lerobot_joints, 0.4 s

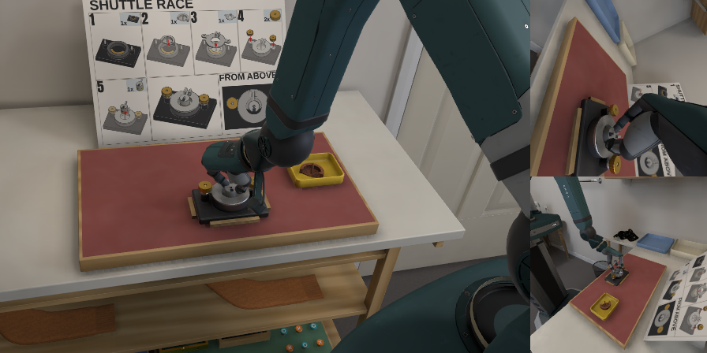R joints -1 47 121 -34 -37, 590 2 77, 25 -36 -90, 87 50 4, 5, tips 15 31 124, 16 59 125, 7 44 67. Torso joints 716. Base. Camera -46 398 689, 63 -47 -62, -53 -84 9
{"j1.pos": -1.1, "j2.pos": 46.8, "j3.pos": 120.6, "j4.pos": -33.6, "j5.pos": -37.1, "grip.pos": 5, "thumb_x.pos": 14.8, "thumb_y.pos": 31.4, "thumb_z.pos": 123.8, "index_x.pos": 16.3, "index_y.pos": 58.9, "index_z.pos": 125.3, "middle_x.pos": 6.5, "middle_y.pos": 43.8, "middle_z.pos": 67.2, "t1.pos": 716.1, "forward.pos": 0.0, "left.pos": 0.0, "turn_left.pos": 0.0}

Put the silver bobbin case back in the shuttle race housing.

{"j1.pos": -1.2, "j2.pos": 46.4, "j3.pos": 120.7, "j4.pos": -33.4, "j5.pos": -37.1, "grip.pos": 0, "thumb_x.pos": 15.4, "thumb_y.pos": 34.2, "thumb_z.pos": 123.2, "index_x.pos": 16.5, "index_y.pos": 56.8, "index_z.pos": 124.8, "middle_x.pos": 6.4, "middle_y.pos": 43.6, "middle_z.pos": 67.7, "t1.pos": 716.2, "forward.pos": 0.0, "left.pos": 0.0, "turn_left.pos": 0.0}
